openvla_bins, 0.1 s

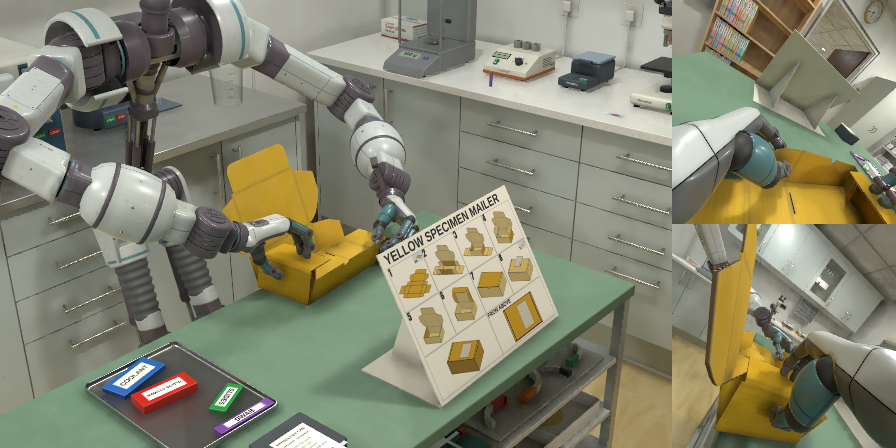R -104 82 2067, 41 67 62, 70 -67 26, 55, tips 22 20 153, 30 96 155, 6 96 154. L 101 54 2201, -56 67 -49, -79 -27 55, 0, tips 22 -55 151, 29 -76 154, 6 -69 154. Base. Camera 1905, -2 -91 -42

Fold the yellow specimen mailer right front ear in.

125 125 123 129 123 123 135 127 125 128 128 131 128 128 131 128 128 128 128 128 128 128 1 128 128 128 128 128 128 128 128 128 128 128 128
